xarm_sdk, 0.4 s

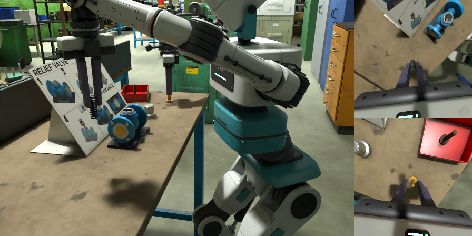R 232 -407 53, 0 0 -100, -18 -98 0, 38. L 560 160 205, 0 0 -100, -93 -36 0, 19. Base. Camera 549 1021 463, -22 -91 -35, -97 25 -2
right.set_servo_cartesian([231.5, -406.6, 53.1, 180.0, 0.0, -10.4])
right.set_gripper_position(251)
left.set_servo_cartesian([559.9, 160.5, 204.6, 180.0, -0.1, -68.9])
left.set_gripper_position(127)
base.move(0.0, 0.0, 0.0)

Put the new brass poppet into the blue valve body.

right.set_servo_cartesian([231.3, -406.9, 50.8, 180.0, -0.1, -10.3])
right.set_gripper_position(0)
left.set_servo_cartesian([559.8, 160.5, 204.7, 180.0, -0.1, -69.0])
left.set_gripper_position(0)
base.move(-0.1, 0.0, 0.0)
